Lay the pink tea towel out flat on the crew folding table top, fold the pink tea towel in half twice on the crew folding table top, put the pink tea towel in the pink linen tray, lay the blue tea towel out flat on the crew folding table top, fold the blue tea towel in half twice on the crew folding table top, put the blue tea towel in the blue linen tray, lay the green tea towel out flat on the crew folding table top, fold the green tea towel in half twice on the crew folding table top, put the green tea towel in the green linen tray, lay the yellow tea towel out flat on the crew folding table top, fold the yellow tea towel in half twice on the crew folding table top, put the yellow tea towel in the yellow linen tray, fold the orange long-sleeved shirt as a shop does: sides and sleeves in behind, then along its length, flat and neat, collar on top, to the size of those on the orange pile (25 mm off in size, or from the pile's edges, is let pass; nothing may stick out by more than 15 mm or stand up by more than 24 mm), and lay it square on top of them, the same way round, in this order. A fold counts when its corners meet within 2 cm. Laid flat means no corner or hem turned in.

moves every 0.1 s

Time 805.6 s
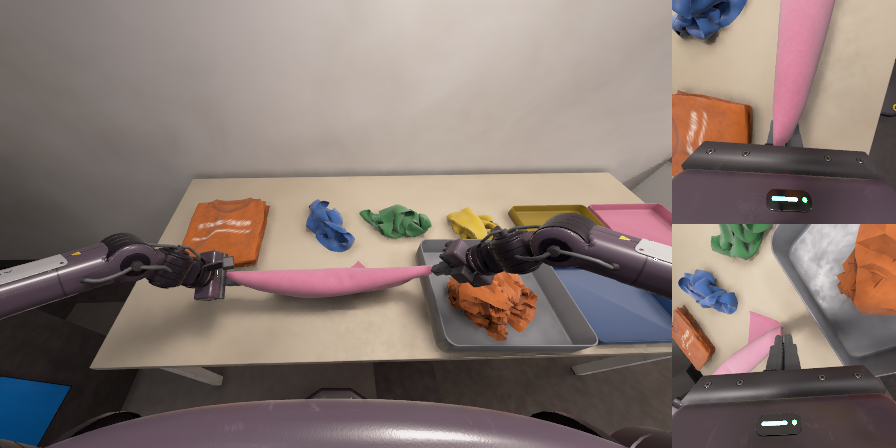C550 R566642331467590530576544452001e630550255 L433655328529591530509528405002e372556256 E500550

R499517482496498500500 L500525477496501504500
R498515483496498500500 L501525478496501504500
R497515482496499500500 L501527477496501504500
R496515482496499500500 L499527477496501504500
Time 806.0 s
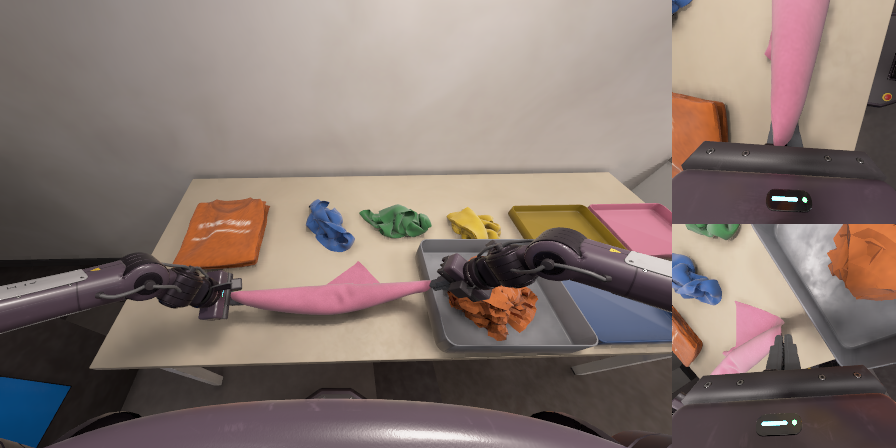C550 R565649323467591524577541451001e630551254 L433666319523594524506523403002e373557259 E500550

R497516482496499500500 L498525478496501504500
R497516483497498500500 L498524480496501504500
R497514485497498500500 L499522482497501504500
R498510489497499500500 L500516486498501503500
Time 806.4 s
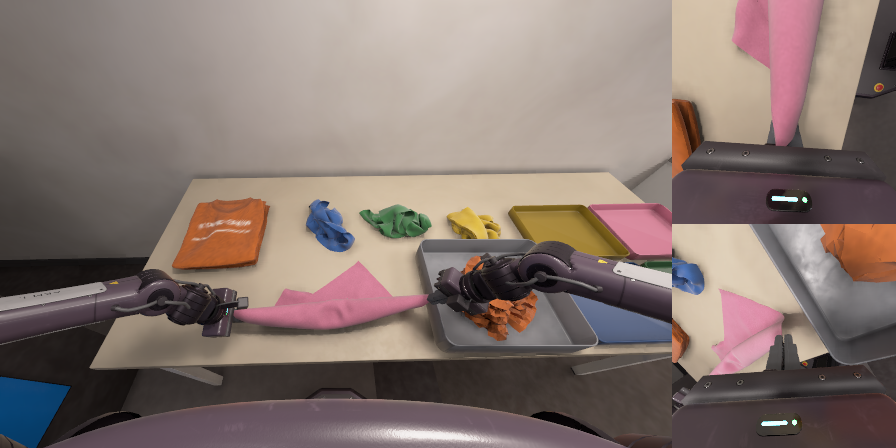C550 R564655317466592518578538451001e630552255 L433676311518597519503518402002e374561262 E500550

R499506494 L499510492498500502500
L500505496499500501500
R500501498 L500502498
hold
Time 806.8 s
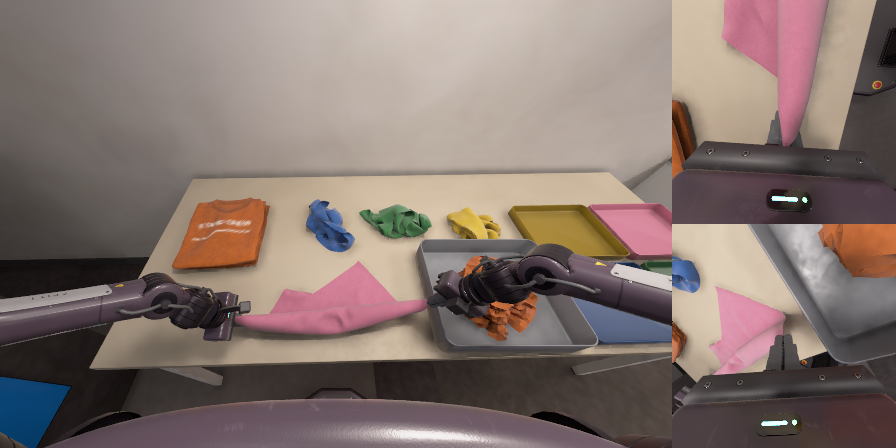C550 R564656316466592518578538451001e630553255 L433677309517597518503517402002e375562263 E500550

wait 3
R501501500
hold
hold
R500501499
hold
hold
L500501499500500500532
